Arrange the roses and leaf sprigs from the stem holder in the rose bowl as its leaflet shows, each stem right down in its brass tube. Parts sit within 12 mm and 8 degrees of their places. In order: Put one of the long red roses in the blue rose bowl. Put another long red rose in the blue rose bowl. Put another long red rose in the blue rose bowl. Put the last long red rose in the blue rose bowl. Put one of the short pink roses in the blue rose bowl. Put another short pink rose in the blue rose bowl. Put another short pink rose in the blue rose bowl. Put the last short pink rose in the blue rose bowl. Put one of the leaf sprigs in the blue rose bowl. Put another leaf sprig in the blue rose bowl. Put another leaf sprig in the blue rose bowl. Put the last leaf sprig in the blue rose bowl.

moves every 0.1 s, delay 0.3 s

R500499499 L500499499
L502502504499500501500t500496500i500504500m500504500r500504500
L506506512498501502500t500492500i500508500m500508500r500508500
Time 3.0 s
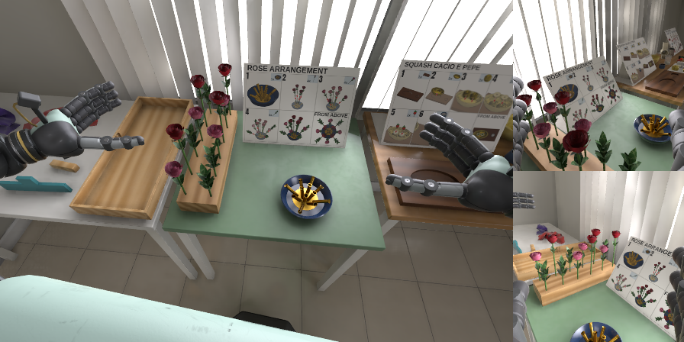C553 R571583321428507569567485573126t500425645i523574647m500574647r477574647e612617209 L429583347581506558557512419126t500576645i523426647m500426647r477426647e373602232

L510509522498502504500t500490500i500510500m500510500r500510500
L513512530497503505500t500490500i500510500m500510500r500510500
L515514535496503506500t500491500i500510500m500510500r500510500
L516515538495503506500t500492500i500510500m500510500r500510500
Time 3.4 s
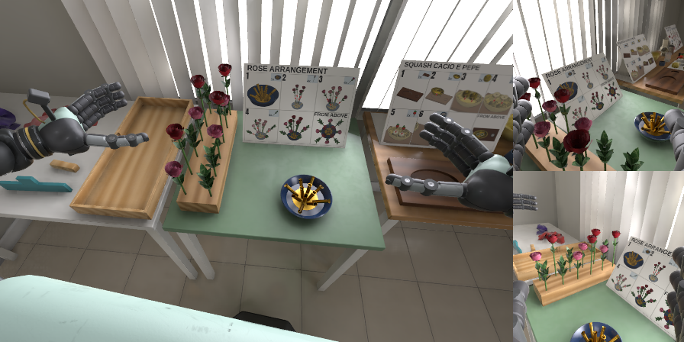C553 R571582321428507569567485573126t500425645i523574647m500574647r477574647e612617210 L432585353582510556555512417117t500568645i523434647m500434647r477434647e370600238

L517515537495503506500t500494500i500511500m500511500r500511500
L516515534496503506500t500494500i500511500m500511500r500511500
L515513531497502506500t500493500i500504500m500504500r500504500
L513512530497502506500t500492499i500504500m500504500r500504500
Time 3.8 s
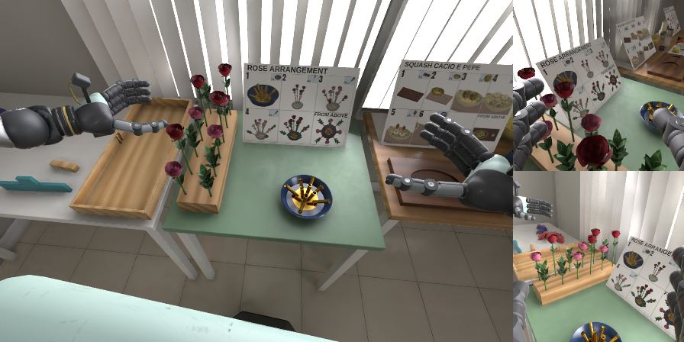C553 R571582321428508569567485573126t500425645i523574647m500574647r477574647e612617209 L439593369584521550549510414095t500559646i523447647m500447647r477447647e365590257

L512512528497502505500t500491499i500503500m500503500r500503500
L513514530497502505500t500498500e521508542
L516516534496502506500t500502500i500501500m500501500r500501500e529511548
L518517536496503507500t500499500i500501500m500501500r500501500
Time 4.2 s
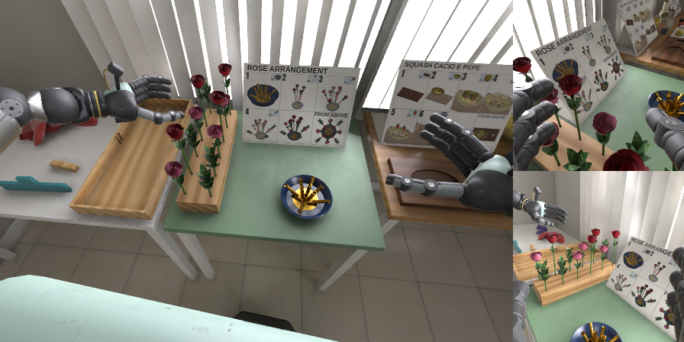C553 R571582321428508569567485573126t500425645i523574647m500574647r477574647e612617209 L443598381583530546545510412082t500552645i523452647m500452647r477452647e365584271

L517517533496503506500
L514515527497502505500t500488500i500506500m500506500r500506500
L510512520498502505500t500498500i500501500m500501500r500501500
L506507512499501504500t500498500i500501500m500501500r500501500
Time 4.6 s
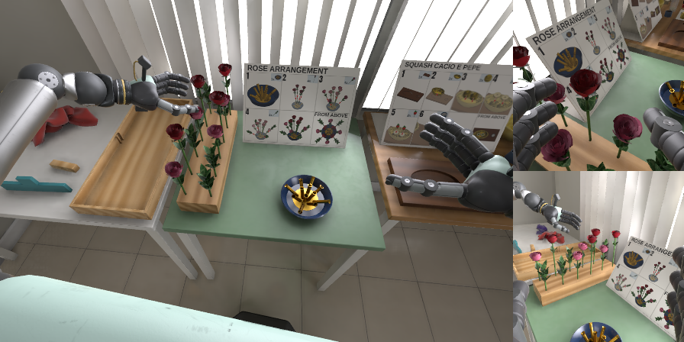C553 R571583320428508569567485573126t500425645i523574647m500574647r477574647e612617209 L450606396582539541541509409079t500551645i523454647m500454647r477454647e376586290

L502502505t500502500i500498500m500498500r500498500
L500500500
L500499499500500500500
L500499499
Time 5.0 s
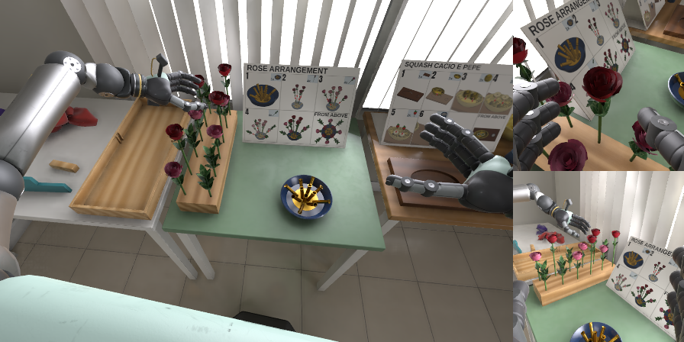C553 R571583320428507569567485573126t500425645i523574647m500574647r477574647e612617208 L454611404581545537538508408072t500546645i523457647m500457647r477457647e385584303

hold
L503499499t500497500i500503500m500503500r500503500
L510500501t500496500i500505500m500505500r500505500
L516502503t500496500
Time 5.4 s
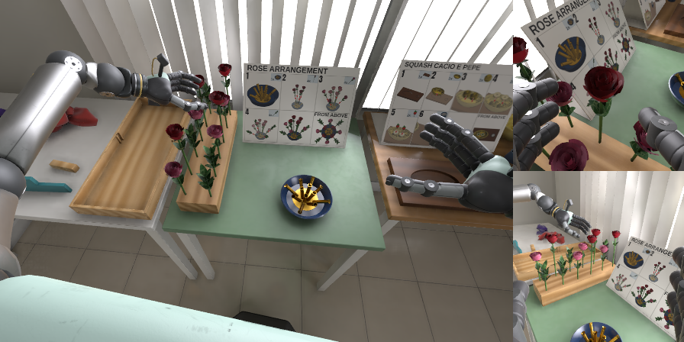C553 R571583320428507569567485573126t500425645i523574647m500574647r477574647e612617209 L454611405581545537538508408073t500547645i523456647m500456647r477456647e386584303

L519504505t500496500i500505500m500505500r500505500
L518505506t500496500i500505500m500505500r500505500
L514505505t500495500i500505500m500505500r500505500
L509504503t500495500i500505500m500505500r500505500
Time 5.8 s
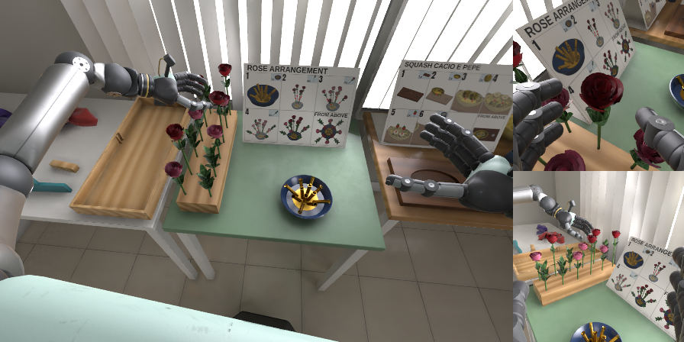C553 R571583320428507569567485573126t500425645i523574647m500574647r477574647e612617209 L460613406581545537538508408065t500543645i523460647m500460647r477460647e389585306

L506502501t500495500i500505500m500505500r500505500
L503501500t500495500i500505500m500505500r500505500
Lt500495500i500505500m500505500r500505500
L500499499t500495500i500506500m500506500r500506500
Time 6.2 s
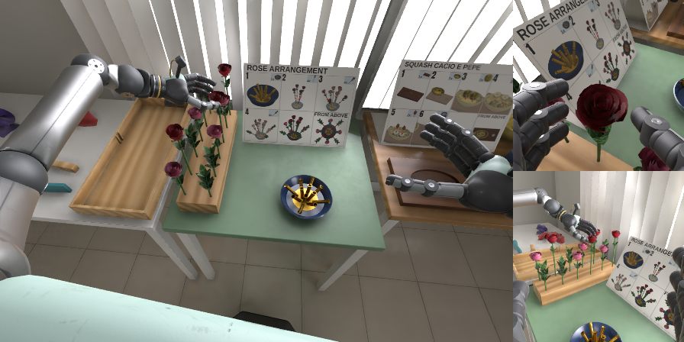C553 R571583320428507569567485573126t500425645i523574647m500574647r477574647e612617208 L464615408581545537538508408054t500538645i523466647m500466647r477466647e393586308

Lt500494500i500506500m500506500r500506500
Lt500499500i500506500m500501500r500506500
Li500506500r500506500
Li500506499r500506499
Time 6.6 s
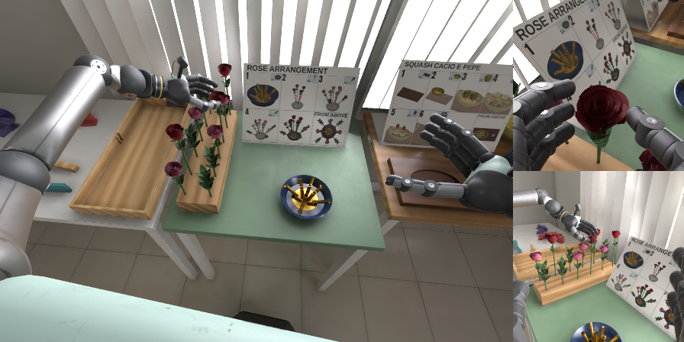C553 R571583320428507569567485573126t500425645i523574647m500574647r477574647e612617209 L464615409581545537538508408046t500534645i523472647m500470647r477472647e393586308

Li500506499r500506499
Li500505500r500505500
Li500504500r500504500
Li500504500r500504500
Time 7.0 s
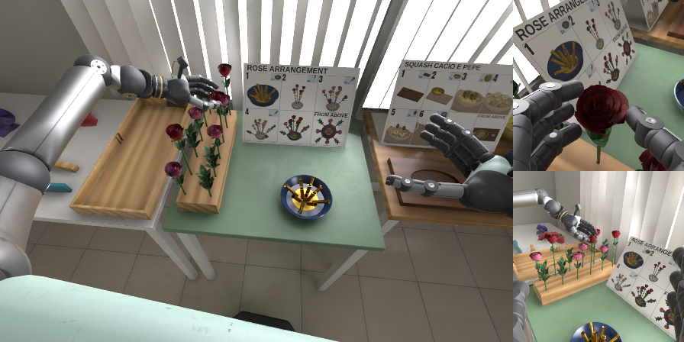C553 R571583320428507569567485573126t500425645i523574647m500574647r477574647e612617209 L464615409581545537538508408047t500534646i523479646m500470647r477479646e393586308

Li500505500r500505500
hold
Li500504500r500505500
Li500505500r500499500
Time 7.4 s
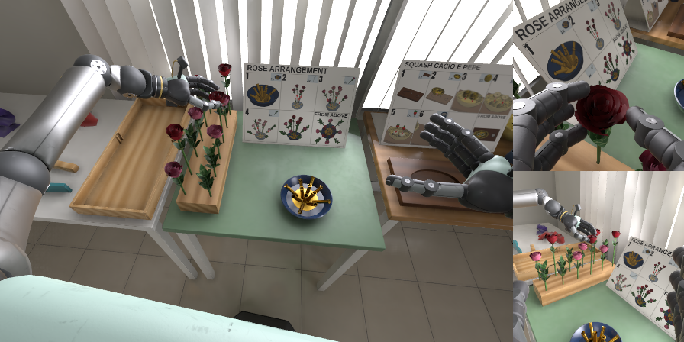C553 R571583320428507569567485573126t500425645i523574647m500574647r477574647e612617209 L464615409581545537538508408047t500534646i523485646m500470647r477484646e393586308

Li500505500r500499500
Li500505500
L500498498i500505500
Li500505500
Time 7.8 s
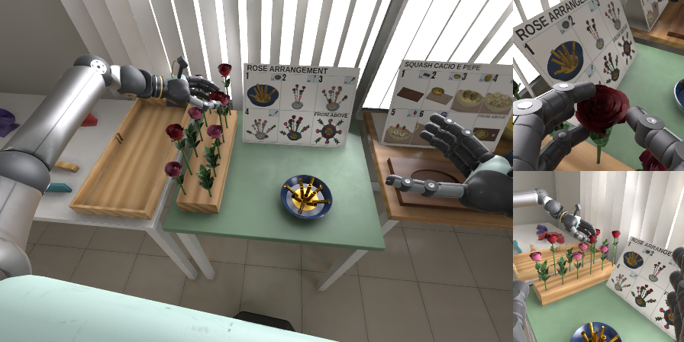C553 R571583320428507569567485573126t500425645i523574647m500574647r477574647e612617209 L464615409581545537538508408047t500534646i523489647m500470647r477485647e393586308

L500498498t500495499i500500499m500503499r500503499
Lt500492498i500500499m500505499r500504499
hold
Lm500505499r500504499
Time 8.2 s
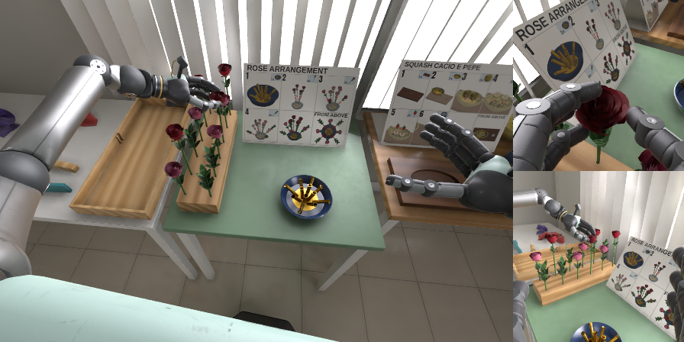C553 R571583320428507569567485573126t500425645i523574647m500574647r477574647e612617209 L464615408581545537538508408046t500534645i523494647m500470647r477485647e393586308

L500495499t500493499i500502499
L500491499
L500485498
L500480498m500506499
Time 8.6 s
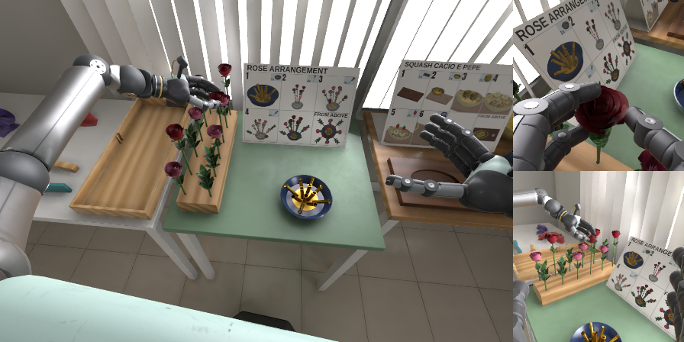C553 R571583320428507569567485573126t500425645i523574647m500574647r477574647e612617209 L464614408581545537538508408044t500533645i523493646m500470647r477486647e393586308

L500476499
L500473499t500492498
L500472499
L500474499r500504498
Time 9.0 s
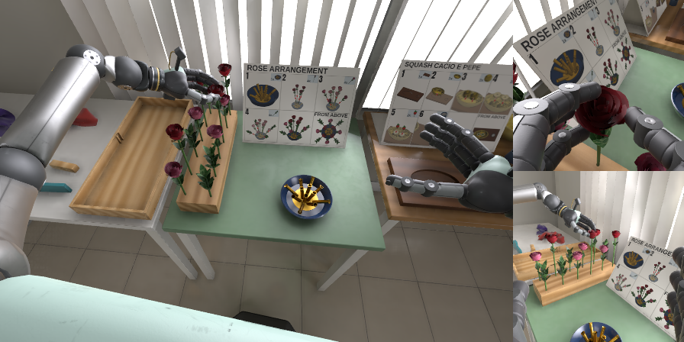C553 R571583320428507569567485573126t500425645i523574647m500574647r477574647e612617209 L464606408581545538538508408044t500533645i523493646m500471647r477486647e392584309

L500478499
L500484498i500503499
L500491498
hold
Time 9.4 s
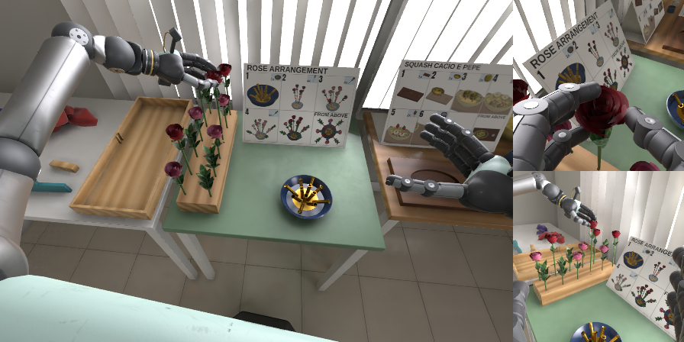C553 R571583320428507569567485573126t500425645i523574647m500574647r477574647e612617209 L464596408581545537538508408044t500532645i523493646m500471647r477486646e392580310

Lt500492498m500507498
L500499499r500504499
L501498498t500491498
L508497494500501501500
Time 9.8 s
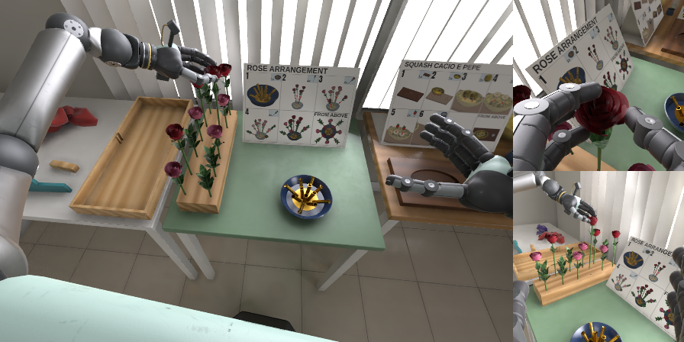C553 R571583320428507569567485573126t500425645i523574647m500574647r477574647e612617209 L464594408581545537538508408044t500532645i523493646m500471647r477486646e392579311

L517495488500502501500
L527493482501503502500
L535493477501505502500
L540494473501506502500
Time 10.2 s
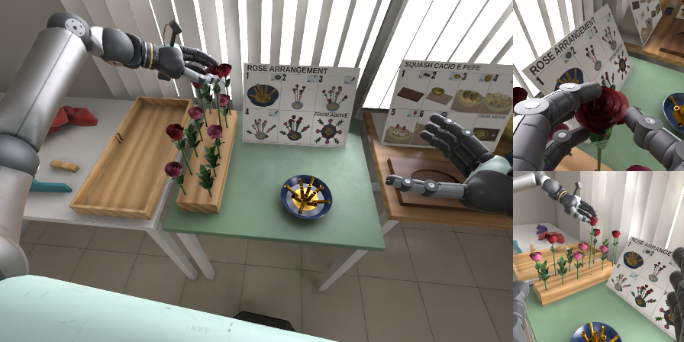C553 R571583320428507569567485573126t500425645i523574647m500574647r477574647e612617208 L468593406581546536537508407044t500532645i523493646m500471647r477486646e392579311

L543496471501506503500e509504505
L543497470500506503500
L543497470500506503500
L543497470501506503500
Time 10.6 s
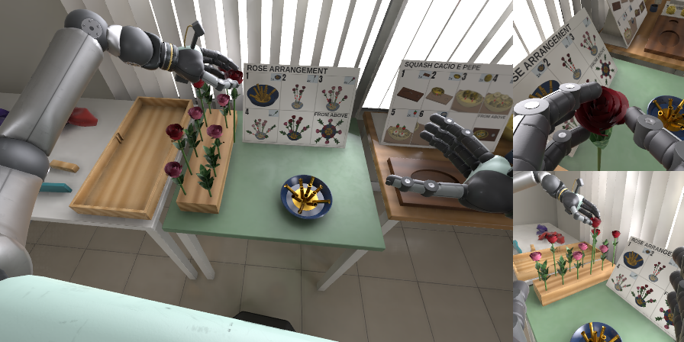C553 R571583320428507569567485573126t500425645i523574647m500574647r477574647e612617209 L483591397582548531530510405044t500532645i523493646m500471647r477486646e394582311

L543498469501506503500
L543499469500506503500
L543499470500506503500
L544498470501506503500
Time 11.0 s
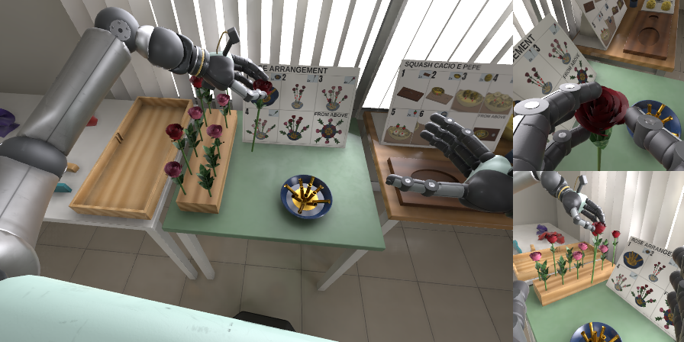C553 R571582320428507569567485573126t500425645i523574647m500574647r477574647e612617209 L504590382582553524520512403044t500532645i523493646m500471647r477487646e402584315

L543498470501506503500
L542499470500506503500
L542499470500506503500
L543501469500506503500
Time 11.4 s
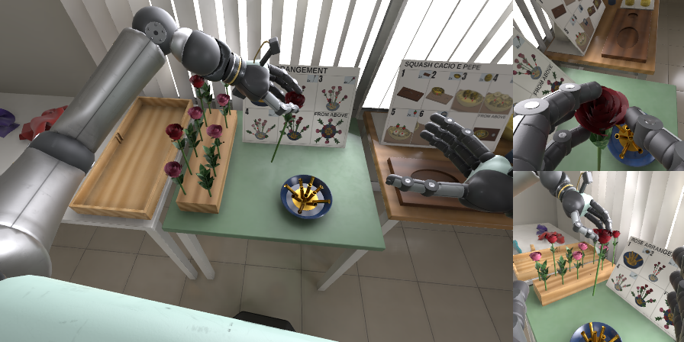C553 R571582320428507569567485573126t500425645i523574647m500574647r477574647e612617209 L521590371581556517512514402044t500532645i523493646m500471647r477487646e410584319

L542502470500506503500
L539505472500506503500
L534507476500505502500
L526507480500504502500
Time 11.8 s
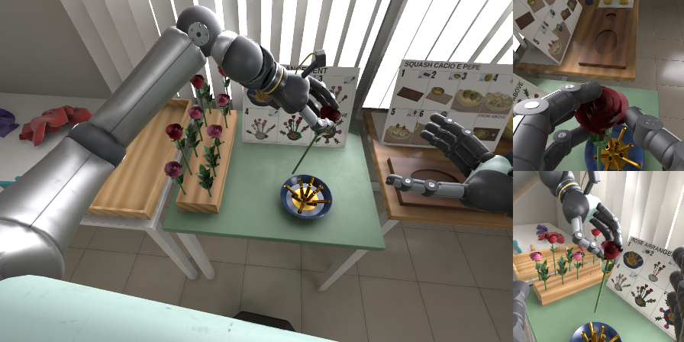C553 R571582320428507569567485573126t500425645i523574647m500574647r477574647e612617209 L543591356579561509501514401044t500532645i523493646m500471647r477487646e428583325

L518506485500503501500
L509504492
L502501497
L499499499500500500500
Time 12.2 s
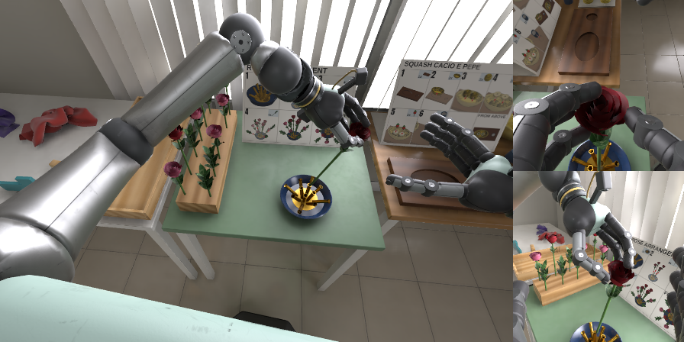C553 R571582320428507569567485573126t500425645i523574647m500574647r477574647e611617209 L555595348577563504494514401044t500532645i523493646m500471647r477487646e438583326

hold
hold
hold
L498499499
